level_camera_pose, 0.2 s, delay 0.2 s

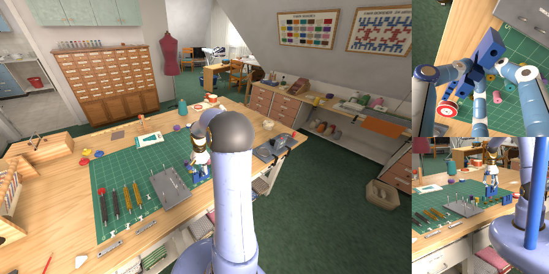R -26 597 508, 1 100 -2, -53 3 85, 13, tips 0 -19 146, 12 6 144, -11 5 144. Camera 749, 0 60 80, 100 0 0
R493649377501600498447503585013t500500500i500500500m500500500

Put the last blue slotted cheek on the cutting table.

R499662379501600498447503585000t501520489i494487494m502490497
